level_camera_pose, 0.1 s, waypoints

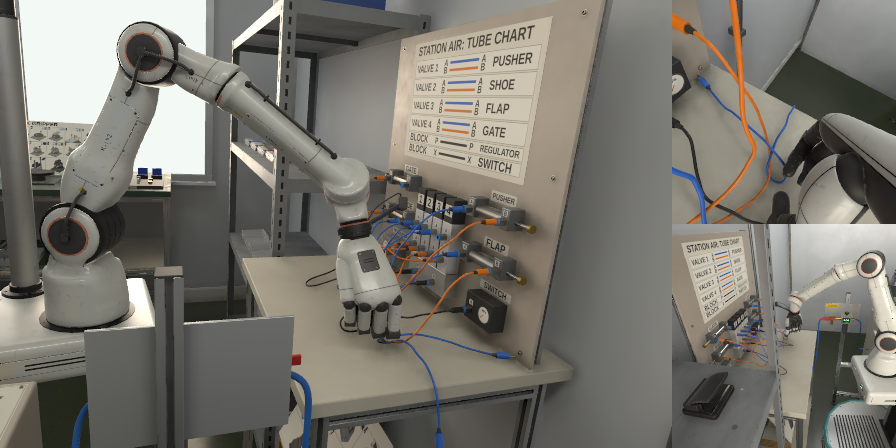R 114 417 854, 8 93 36, 32 32 -89, 10, tips 24 44 155, 25 90 157, 9 62 105, -14 57 94, -30 55 85. Base. Camera 1311, 2 24 97, 100 -8 0
R529604463508593536532532411010t500500500i500500500m500500500r500500500l500500500 B500500500

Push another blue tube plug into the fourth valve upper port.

R529605464508593537532532411010r500501499
